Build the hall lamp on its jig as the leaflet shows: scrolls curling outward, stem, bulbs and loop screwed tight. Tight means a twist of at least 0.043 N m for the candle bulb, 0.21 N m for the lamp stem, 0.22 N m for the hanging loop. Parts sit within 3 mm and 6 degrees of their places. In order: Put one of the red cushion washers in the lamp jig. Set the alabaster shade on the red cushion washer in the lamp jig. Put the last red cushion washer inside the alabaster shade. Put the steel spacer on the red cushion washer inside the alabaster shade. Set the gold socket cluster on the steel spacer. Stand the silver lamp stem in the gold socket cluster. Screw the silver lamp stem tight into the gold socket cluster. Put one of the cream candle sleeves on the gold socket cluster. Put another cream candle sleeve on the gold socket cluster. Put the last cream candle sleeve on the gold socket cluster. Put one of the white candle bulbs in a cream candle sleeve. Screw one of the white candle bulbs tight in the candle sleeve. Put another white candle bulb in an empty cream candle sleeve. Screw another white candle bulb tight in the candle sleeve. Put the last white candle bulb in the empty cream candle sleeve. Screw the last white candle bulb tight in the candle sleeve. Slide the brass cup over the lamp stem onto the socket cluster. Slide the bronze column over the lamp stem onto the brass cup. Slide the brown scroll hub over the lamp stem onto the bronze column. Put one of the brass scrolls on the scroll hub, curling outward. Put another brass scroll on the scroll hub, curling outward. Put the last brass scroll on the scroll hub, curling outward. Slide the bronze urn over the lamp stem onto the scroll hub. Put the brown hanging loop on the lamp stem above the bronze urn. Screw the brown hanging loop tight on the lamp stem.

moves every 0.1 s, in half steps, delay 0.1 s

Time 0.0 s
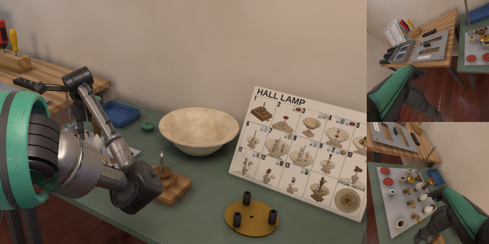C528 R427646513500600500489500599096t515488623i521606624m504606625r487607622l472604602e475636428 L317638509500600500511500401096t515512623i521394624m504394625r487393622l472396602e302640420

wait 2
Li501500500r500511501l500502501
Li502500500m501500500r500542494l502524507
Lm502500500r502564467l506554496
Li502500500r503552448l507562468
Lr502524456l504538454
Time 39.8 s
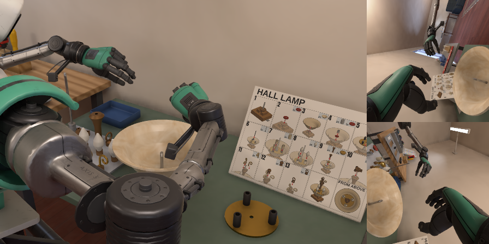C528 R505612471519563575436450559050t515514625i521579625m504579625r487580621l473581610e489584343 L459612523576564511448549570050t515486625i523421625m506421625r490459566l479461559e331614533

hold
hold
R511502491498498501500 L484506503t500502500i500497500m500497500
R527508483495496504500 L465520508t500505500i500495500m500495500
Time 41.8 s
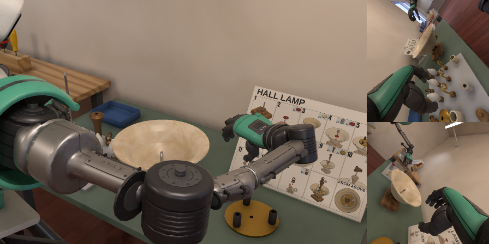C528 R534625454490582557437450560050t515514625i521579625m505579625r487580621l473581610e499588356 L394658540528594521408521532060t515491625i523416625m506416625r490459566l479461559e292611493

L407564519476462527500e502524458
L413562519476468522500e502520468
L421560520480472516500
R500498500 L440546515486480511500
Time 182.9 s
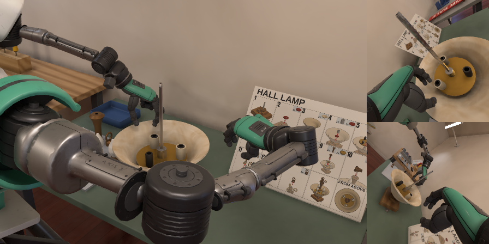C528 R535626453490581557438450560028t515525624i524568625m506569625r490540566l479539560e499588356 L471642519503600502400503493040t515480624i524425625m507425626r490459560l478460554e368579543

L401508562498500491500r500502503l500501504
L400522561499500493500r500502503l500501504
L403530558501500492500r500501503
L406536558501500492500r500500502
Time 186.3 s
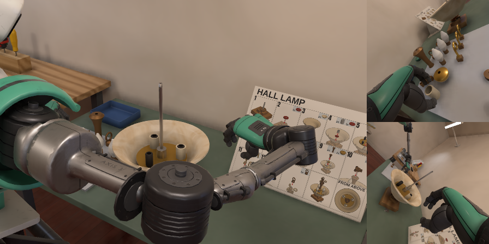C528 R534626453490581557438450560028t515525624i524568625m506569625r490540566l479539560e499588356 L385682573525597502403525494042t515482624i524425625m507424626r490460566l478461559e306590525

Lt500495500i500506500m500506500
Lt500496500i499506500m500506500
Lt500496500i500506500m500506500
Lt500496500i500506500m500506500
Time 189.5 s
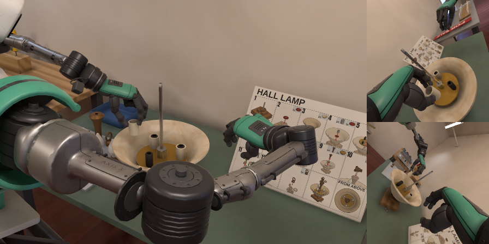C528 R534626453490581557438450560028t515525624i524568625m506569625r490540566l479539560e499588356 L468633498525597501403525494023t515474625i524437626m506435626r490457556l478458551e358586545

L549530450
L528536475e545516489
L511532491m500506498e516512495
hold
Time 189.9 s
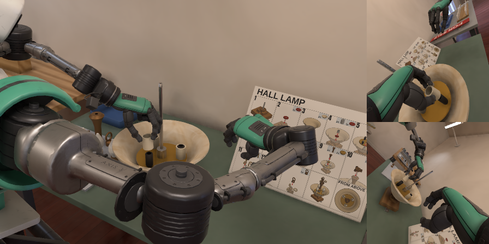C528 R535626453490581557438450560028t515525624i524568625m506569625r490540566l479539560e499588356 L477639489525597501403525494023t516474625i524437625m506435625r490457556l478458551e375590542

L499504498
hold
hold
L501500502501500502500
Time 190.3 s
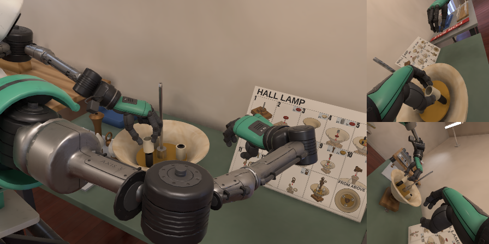C528 R534626453490581557438450560028t515525624i524568625m506569625r490540566l479539560e499588356 L477641489526597501404526494023t516474625i524437625m506435625r490457556l478458551e375591542

L501506502505500506500
L503510500506500511500t499487497
L503510497506500511500
L502510499503500507500
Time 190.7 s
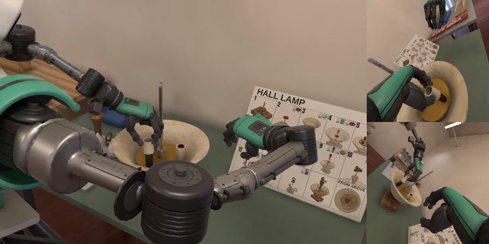C528 R534626453490581557438450560028t515525624i524568625m506569625r490540566l479539560e499588356 L477642489521598504402521495023t515474625i524437625m506435625r490457556l478458551e378590541

L500510500
L500510503
L500510500
hold
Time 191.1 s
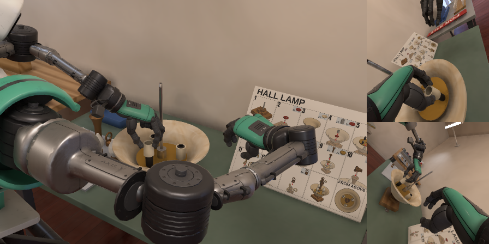C528 R534626453490581557438450560028t515525624i524568625m506569625r490540566l479539560e499588356 L477645489519598505402519495023t515474624i524437625m506435625r490457556l478458551e380590541

hold
hold
L498516501
L498532501
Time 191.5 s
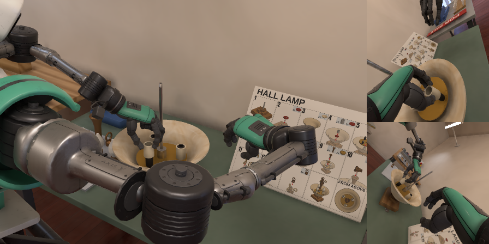C528 R534626453490581557438450560028t515525624i524568625m506569625r490540566l479539560e499588356 L478645489519598505402519495023t515474624i524437625m506435625r490457556l478458551e380591541

L500540500
L502536499
L502520499
hold
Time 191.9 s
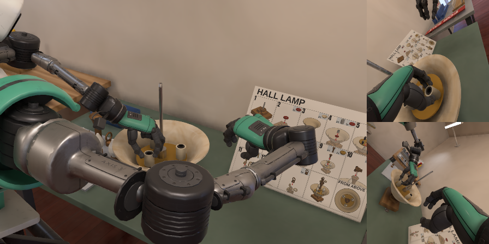C528 R534626453490581557438450560028t515525624i524568625m506569625r490540566l479539560e499588356 L478653489518598505402519495023t515474624i524437625m506435625r490457556l478458551e380595540

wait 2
Lt500494499i500502500m500503499
L498498501t501500500i500500501m500501500
Lt500501500i500499500m500499500
L499496498t500502500i500498500m500498500
L499482498t499502500i500498499m500498500e504484502
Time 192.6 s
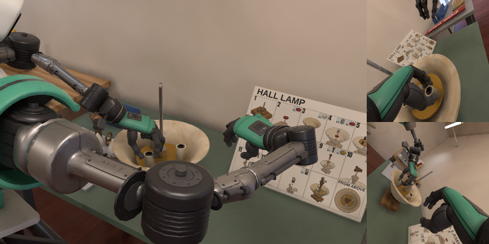C528 R534626453490581557438450560028t515525624i524568625m506569625r490540566l479539560e499588356 L478653489519598505402519495025t515476625i524436626m506434626r490457556l478458551e380596540

L498464501t500502500i500497500m500497500
L489452509t500507500i500491500m500492500r500502504l500501503
L477446519t500505500r500501504
L460450533501498502500i500493500r500502507l501502506
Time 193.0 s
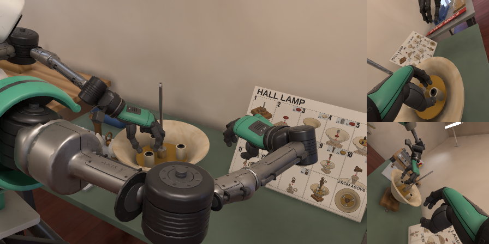C528 R534626454490581557438450560028t515525624i524568625m506569625r490540566l479539560e499588356 L477647489519598505402519495033t515479625i524432625m506430626r490457556l478458551e379591541

L446460544501498504500l500500503e433466516
L436474557502496509500r500500504l500500503e420468513
L430486567502492512500r500500502l500500502e414476508
L430500575503488516500r500500502
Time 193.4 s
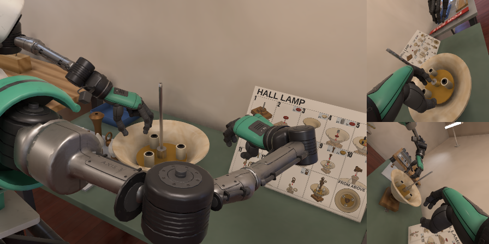C528 R534626453490581557438450560028t515525624i524568625m506569625r490540566l479539560e499588356 L466638499516599507402516493042t515482625i524425625m506425626r490459563l478460556e365585544

L430514582504486520500
L437528584505486525500r500500502l501500501
L447540584504484527500
L463558579503482529500e490504500
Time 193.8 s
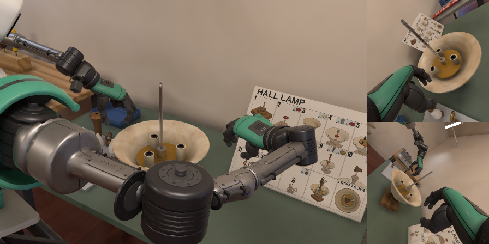C528 R534626453490581557438450560028t515525624i524568625m506569625r490540566l479539560e499588356 L451641516502599510401503484042t515482625i524425625m506425626r490459565l478460558e349583544

L477572570501482527500l500501501e517506502
L490578557502486524500
L497574547502488522500
L498558535
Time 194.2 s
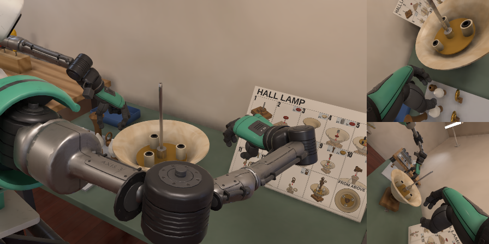C528 R534626453490581557438450560028t515525624i524568625m506569625r490540566l479539560e499588356 L444655531481598510405484472042t515482625i524425625m506425626r490459566l479461559e350585544

L496538524501496504500
L494518512
hold
hold
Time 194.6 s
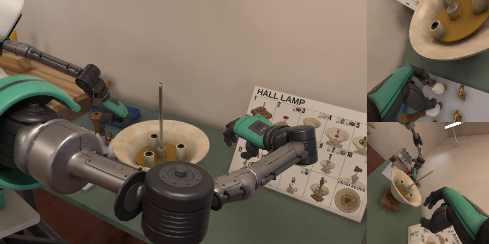C528 R534626454490581557438450560028t515525624i524568625m506569625r490540566l479539560e499588356 L443664536475596509408479469042t515482625i524425625m506425626r490459566l478461559e353588545

hold
hold
hold
L500514497t500502500i500497500m500497500
L500532497
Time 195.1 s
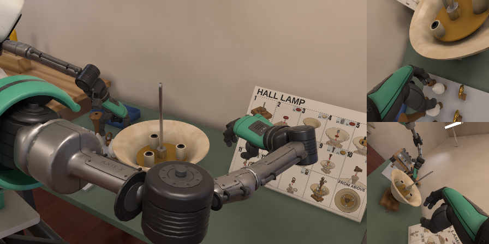C528 R534626453490581557438450560028t515525624i524568625m506569625r490540566l479539560e499588356 L443664536475596509407479469042t515482625i524425625m506425626r490459566l478461559e353588545

L502548499
L503554503e517516499
L501546502
L501532502502502499500
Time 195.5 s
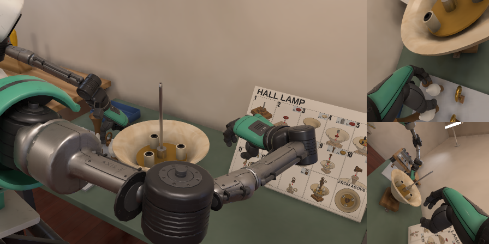C528 R534626453490581557438450560028t515525624i524568625m506569625r490540566l479539560e499588356 L444673536475596509408479468047t515484625i524422625m506422626r490459566l478461559e356592544

L498516501
hold
L499500498
hold
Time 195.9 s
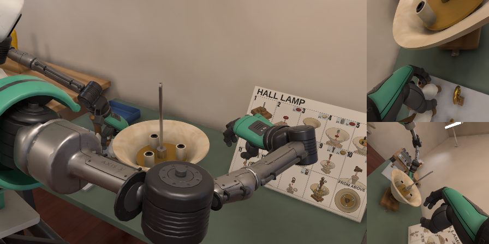C528 R534626453490581557438450560028t515525624i524568625m506569625r490540566l479539560e499588356 L444678537475596510407479469047t515484625i524422625m506422626r490459566l478461559e356593544

Lt500496500i500503500m500503500
L498498501t500493500i500505500m500506500
hold
Lt500494500i500505500m500506500
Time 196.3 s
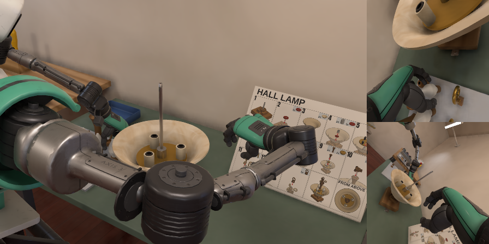C528 R534626453490581557438450560028t515525624i524568625m506569625r490540566l479539560e499588356 L444678536475596510407479469041t515481625i524425625m506425626r490459566l478461559e356593544

Lt500495500i500505500m500506500
Lt500495500i500505500m500506500
Lt500500499i500505500m500501499
Lt500496499i499501500m500502499
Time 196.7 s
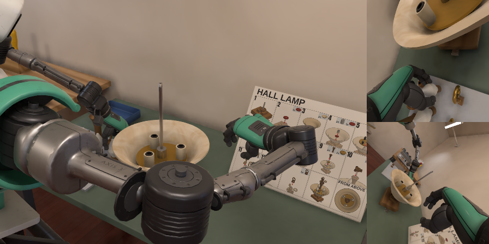C528 R534626453490581557438450560028t515525624i524568625m506569625r490540566l479539560e499588356 L444678537475596510407479469031t515476625i524430625m506431626r490459566l478461559e356593544

Lt501490498i499502499m500504498r500500498l501500499
Lt501486497i499504499m500506498r500500497l501500497
Lt501490498i500504499
L500500500r500500497l501500497
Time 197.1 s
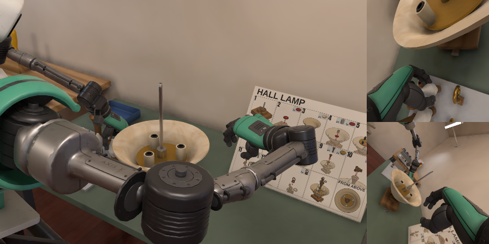C528 R534626453490581557438450560028t515525624i524568625m506569625r490540566l479539560e499588356 L444678537475596510407479469029t515475624i524430625m506431625r490459565l479461558e356593544

L500498500i499505499r500500497l501500498
L500484500t500491498l500500498
L499466498r500500497l500500498
L503448497500498500500t500490498l500500498
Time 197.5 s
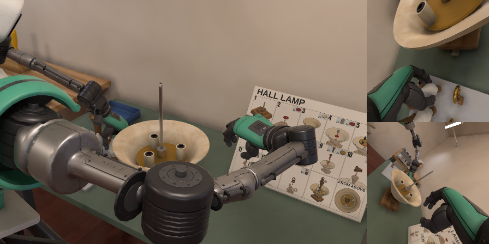C528 R534626454490581557438450560028t515525624i524568625m506569625r490540566l479539560e499588356 L444677537475596510407479469029t515474624i524430625m506431625r490460561l479461555e356593544

L512432498500496500500r500500497l500499498
L530410499500496500500r500499497l500499498
L546396499498494501500m500507498e534456501
L558396502500492503500t500489497i500506499l500499499e553454498
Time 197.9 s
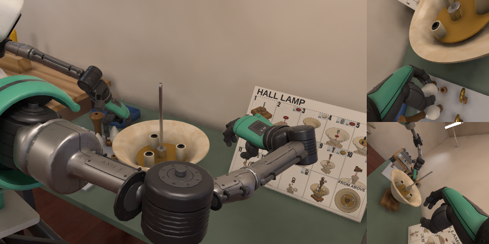C528 R534626453490581557438450560028t515525624i524568625m506569625r490540566l479539560e499588356 L447662536476596510408480467029t515474624i524430625m506431625r491459558l479460553e356588545

L567406503501492502500t500488497r499499499e560460495
L573418495500492500500l500499499
L578428488500492500500r499499499l500499499
L575442481500492500500
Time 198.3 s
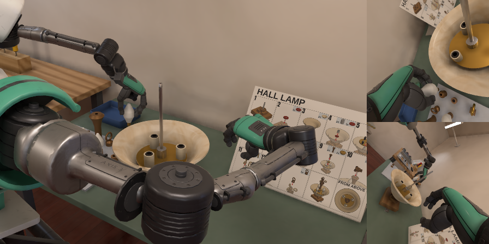C528 R534626453490581557438450560028t515525624i524568625m506569625r490540566l479539560e499588356 L460642536474596508410479462028t515474624i524431625m506431625r490458557l478459551e368579544

L573454472500494500500r500499499
L581458460502494499500e582480467
L591462447502492499500e594478454
L593474430502490499500t501488497e598486443
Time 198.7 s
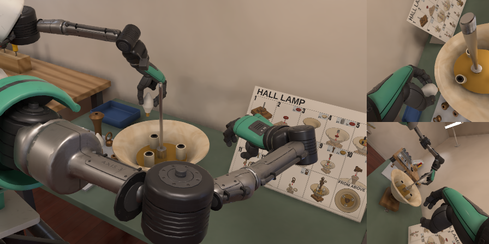C528 R534626454490581557438450560028t515525624i524568625m506569625r490540566l479539560e499588356 L477631530473596507412479457028t515474624i524431625m506431625r490457556l478458551e385575538

L587488419500490500500e593498437
L567502415e576500441
L549516417502496499500
L532530425500496497500
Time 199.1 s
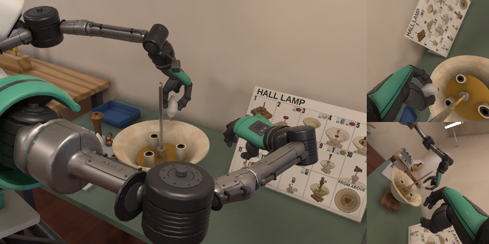C528 R535626453490581557438450560028t515525624i524568625m506569625r490540566l479539560e499588356 L495628514472596505415478452028t515474624i524431625m506431625r490457556l478458551e405574525

L522540436500496497500
L511542460
L505536481
L501522494
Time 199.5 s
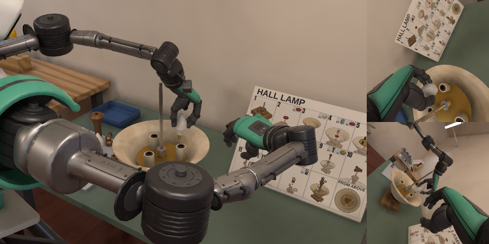C528 R534626453490581557438450560028t515525624i524568625m506569625r490540566l479539560e499588356 L500636500473596505416479449028t515474624i524431625m506431626r490457556l478458551e413577518

hold
L498500501
hold
hold
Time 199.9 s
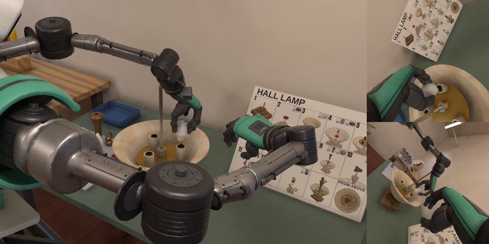C528 R534626453490581557438450560028t515525624i524568625m506569625r490540566l479539560e499588356 L500639500474596504416479450028t515474624i524431625m506431626r490457556l478458551e413579518

L499502498499500493500
L497504500498500488500
L497506500
L497508500
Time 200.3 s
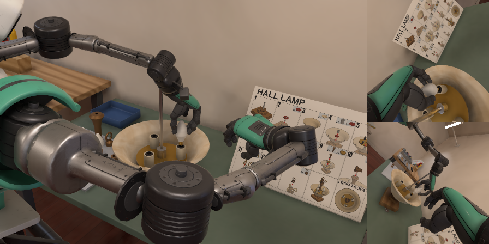C528 R534626453490581557438450560028t515525624i524568625m506569625r490540566l479539560e499588356 L500639500479598504415483450028t515474624i524431625m506431626r490457556l478458551e411579520

L499512498
L500512500t502488497i499506498e500498500
L500512500
L498510501
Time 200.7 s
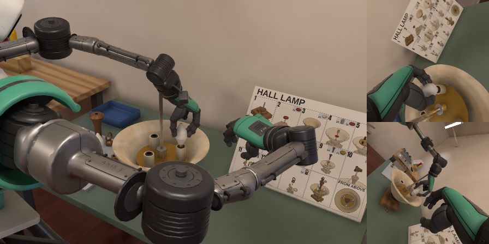C528 R534626453490581557438450560028t515525624i524568625m506569625r490540566l479539560e499588356 L500642500479598504415483450028t515474624i524431625m506431625r490457556l478458551e411580520

L498498501
R500500500
L500500500
hold
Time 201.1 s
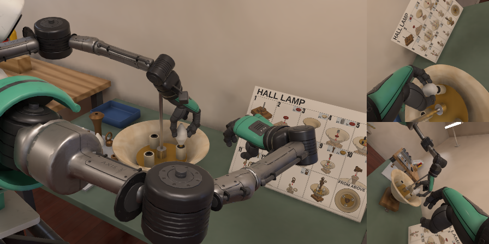C528 R534626453490581557438450560028t515525624i524568625m506569625r490540566l479539560e499588356 L500642500479598504415483450028t516474624i524431625m506431625r490457556l478458551e411580520

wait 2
L500500500494518502500
L500500500489540506500
L500500500484568513500
L501502502481592515500
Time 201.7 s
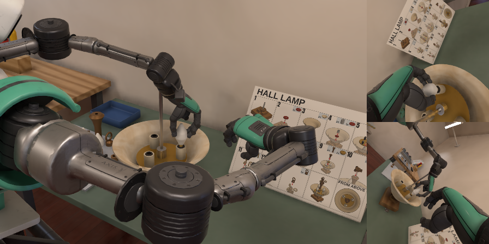C528 R534626453490581557438450560028t515525624i524568625m506569625r490540566l479539560e499588356 L500642499477597504409480463028t516474624i524431625m506431625r490457556l478458551e410581521

R498500501 L501502502481604518500
L500502500485608517500
L497502497496612511500t498486497m500505499e530516468
L495504497503614503500
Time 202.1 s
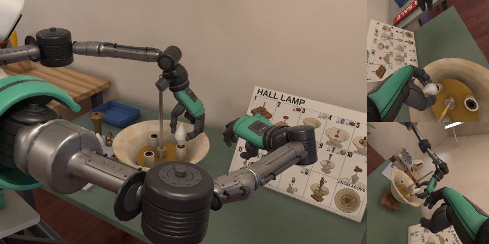C528 R534626454490581557438450560028t515525624i524568625m506569625r490540566l479539560e499588356 L501642500471595514411468533029t518476625i524431625m506432624r490457556l478458551e412587519

L490504498507614497500
L489504499508612494500
L490504500513612497500e516498479
L491506502521610501500e520488474
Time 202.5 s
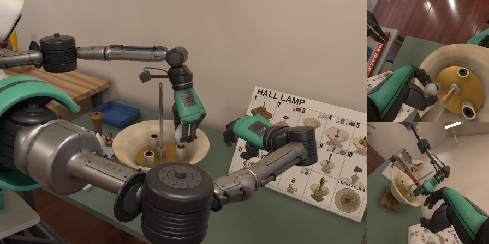C528 R534626453490581557438450560028t515525624i524568625m506569625r490540566l479539560e499588356 L500642499494594534464466587029t516476625i524432624m506432624r490457556l478458551e415590515

L491506502530608499500e512488483
L491506505536608497500t498485496m500504500e500488497
L491504508533608496500e498486504
L492500506527606501500e498486504
